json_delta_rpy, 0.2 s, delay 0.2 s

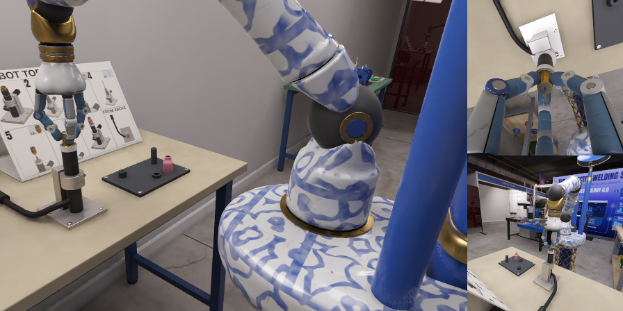R 586 99 195, 0 0 -100, -81 -59 0, 17, tips 0 -16 147, 14 9 146, -15 7 147. Camera -16 543 450, 40 -83 -38, -88 -46 7

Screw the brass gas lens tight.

{"arm": {"position": {"x": 0.3, "y": 0.2, "z": 0.3}, "rotation": {"roll": 0.0, "pitch": 0.0, "yaw": 21.8}, "grip": 0.17, "thumb": {"thumb_x": 0.0, "thumb_y": -4.5, "thumb_z": 0.0}, "index": {"index_x": 3.2, "index_y": 2.0, "index_z": 0.3}, "middle": {"middle_x": -3.4, "middle_y": 2.3, "middle_z": 0.3}}}
